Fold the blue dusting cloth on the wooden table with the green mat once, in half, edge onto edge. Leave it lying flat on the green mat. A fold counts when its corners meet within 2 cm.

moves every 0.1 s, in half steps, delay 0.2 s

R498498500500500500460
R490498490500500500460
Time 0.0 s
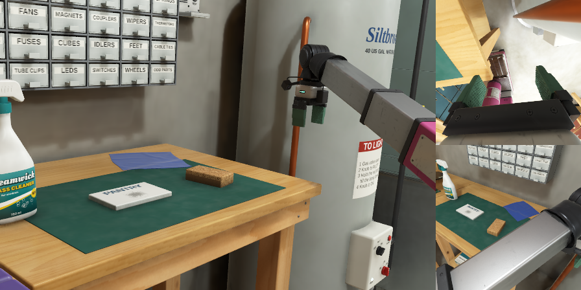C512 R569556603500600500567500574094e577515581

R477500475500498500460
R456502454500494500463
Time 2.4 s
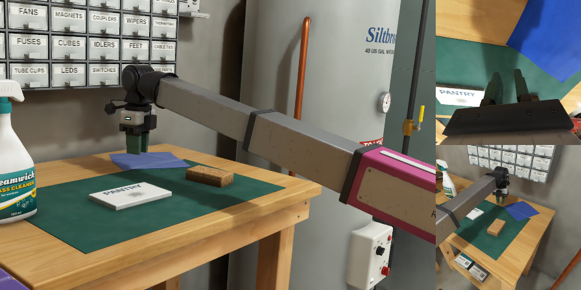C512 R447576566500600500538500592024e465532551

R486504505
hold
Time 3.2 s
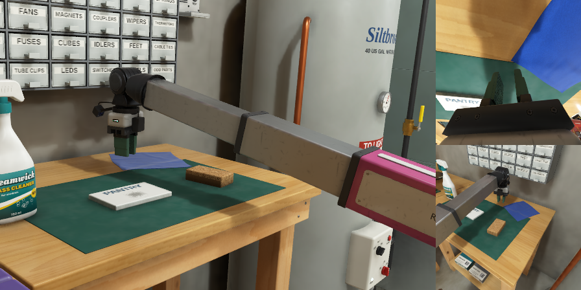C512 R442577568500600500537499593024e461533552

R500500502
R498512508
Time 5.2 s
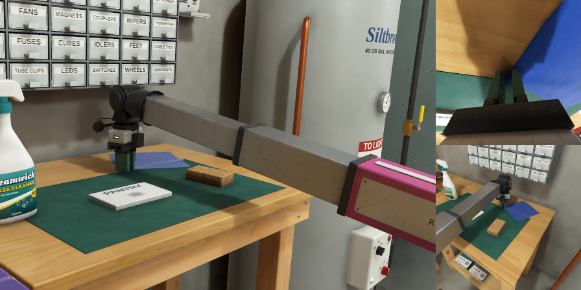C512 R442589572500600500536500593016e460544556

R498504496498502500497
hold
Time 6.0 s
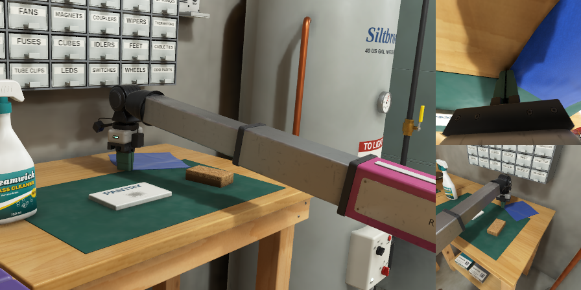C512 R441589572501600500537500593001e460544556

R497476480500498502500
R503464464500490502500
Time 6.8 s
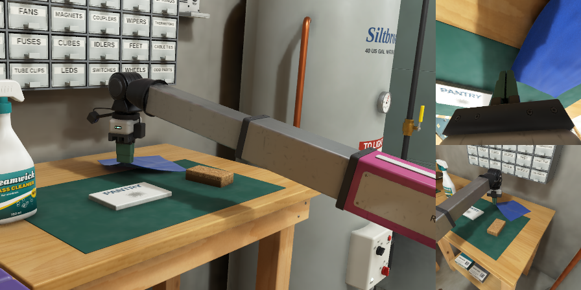C512 R445578552500600500518500598001e465534537

R513482422500486500500
R513484420500486500500
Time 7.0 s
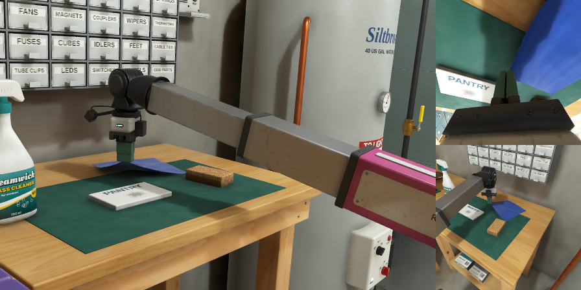C512 R447576543500600500512500599001e467532529

R513484418500488500500
R513486420498490500500
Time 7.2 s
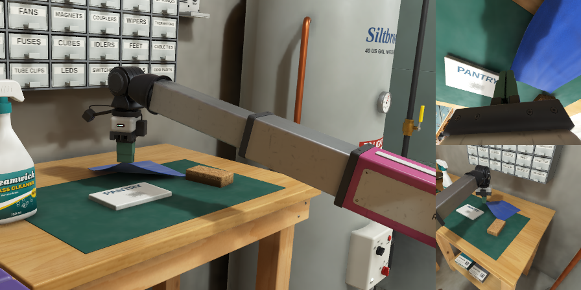C512 R448574534500600500507500600001e468531521

R511490420498490500500
R511494420500492500500
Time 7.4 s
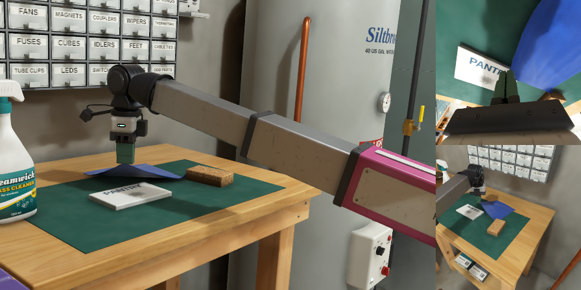C512 R450573525500600500503500600001e470529513

R511494420500494500500
R511496432500494500500
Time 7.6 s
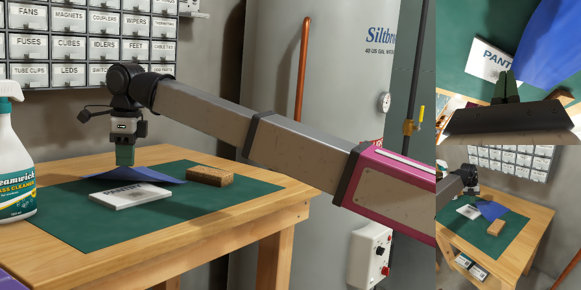C512 R451572517500600500500500600001e472529505

R508496448
R505498474498498500500
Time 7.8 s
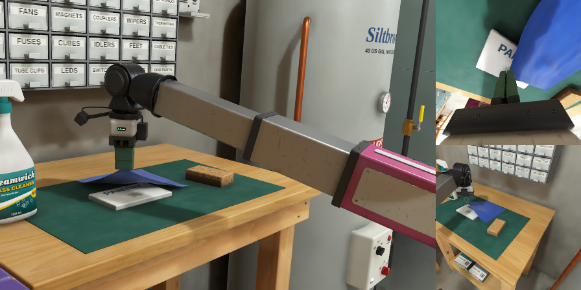C512 R452572509500600500498500600001e473529498

R500498492
hold
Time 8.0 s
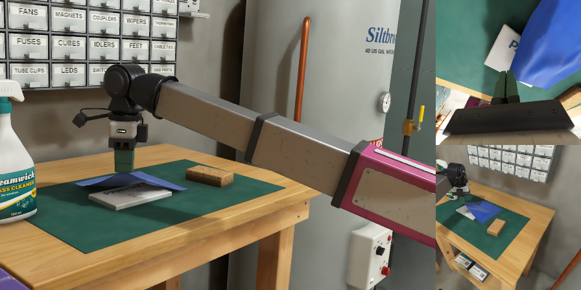C512 R453572505500600500497500600001e474529495

hold
R502498502
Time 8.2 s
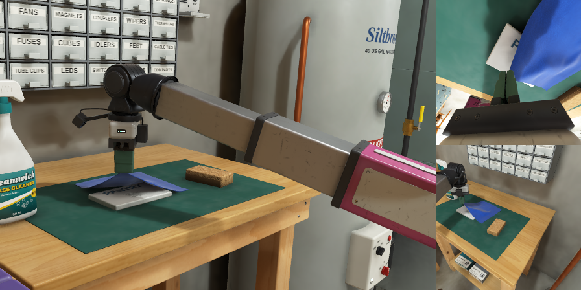C512 R453572505500600500497500600001e474529494

hold
R504498506500498500500
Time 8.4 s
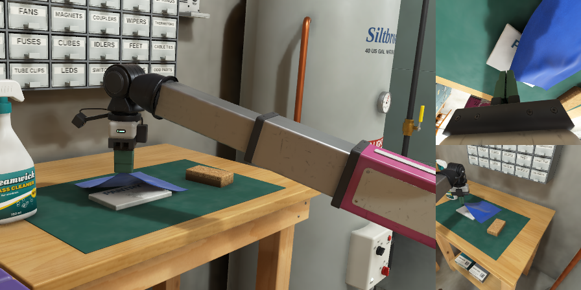C512 R453572505500600500497500600001e474529495

R511500524500488500500
R516502547500476500500
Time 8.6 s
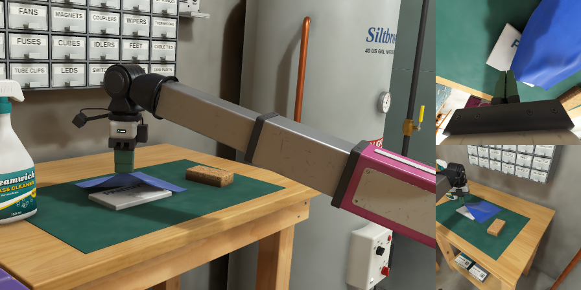C512 R453572506500600500496500600001e474529495

R497500572500460502500
R470496587500444502500
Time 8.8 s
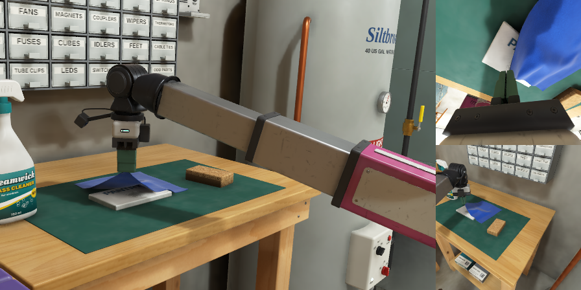C512 R455572510500600500488500599001e476529499

R446488588500432500500
R429484581502426500500
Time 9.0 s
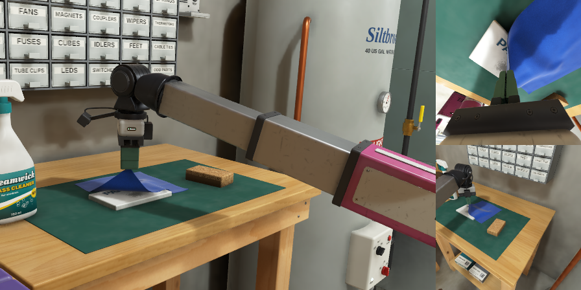C512 R452572519499600499468500595001e473529508

R411492572502420500500
R403508560500418500500
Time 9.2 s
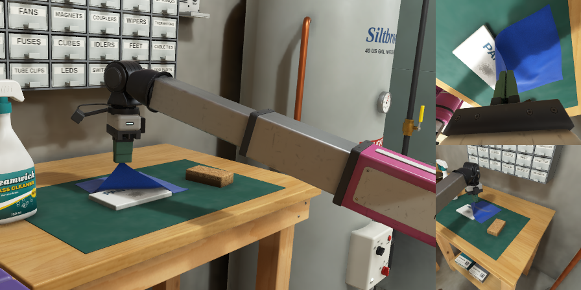C512 R444570528500600500443500582001e465527516

R407528532500420500500
R420542503500424500500
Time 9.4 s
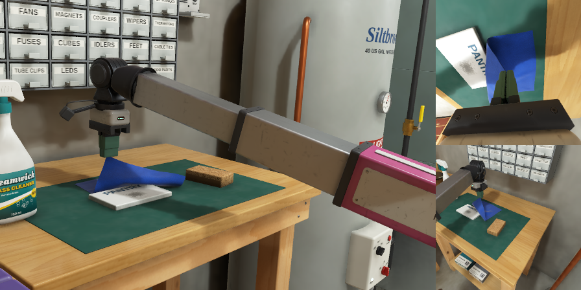C512 R433571535500600500421500561001e454528523

R449548486500436500500
R475548481500452502500
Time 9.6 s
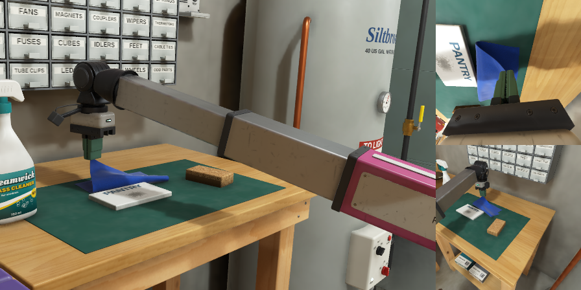C512 R424576536501600500407501536001e445532523

R495540486500468502500
R504530492500480500500
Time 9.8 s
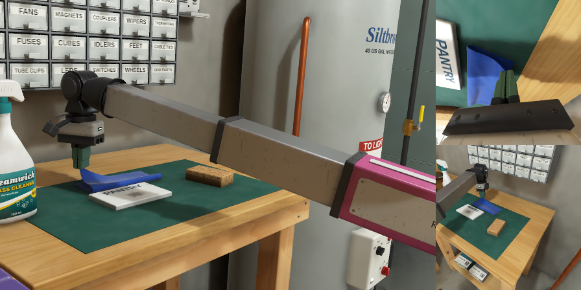C512 R421581534500600500402500517001e442537522

R504522498
R502512500
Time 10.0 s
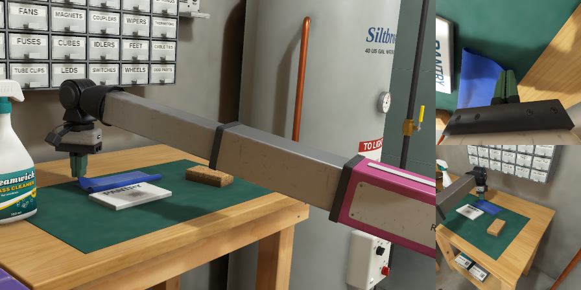C512 R421585532501600500400501509001e442540521

R500504502
hold
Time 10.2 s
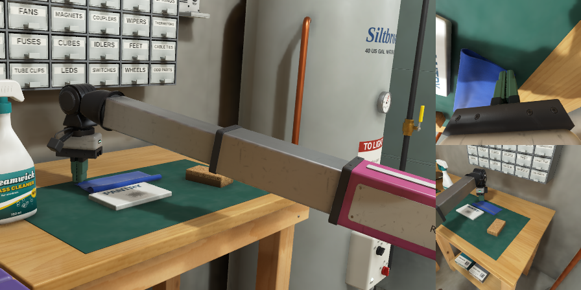C512 R421587532501600500400501508001e442542520

hold
R502496500500500502525
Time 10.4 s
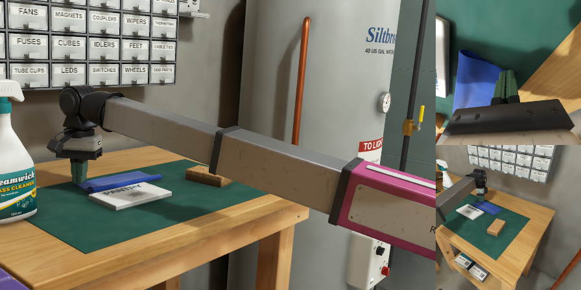C512 R421587532500600500400501508001e442542521

hold
R502498502500500500500
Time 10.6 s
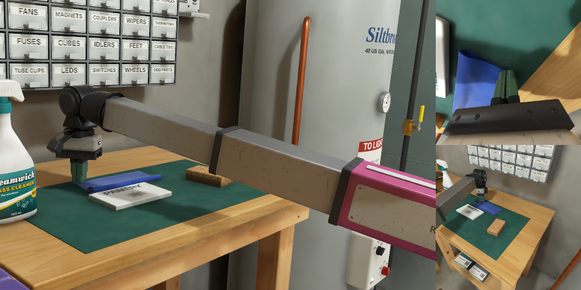C512 R421587532500600500400500508001e443542520

R500498502
hold
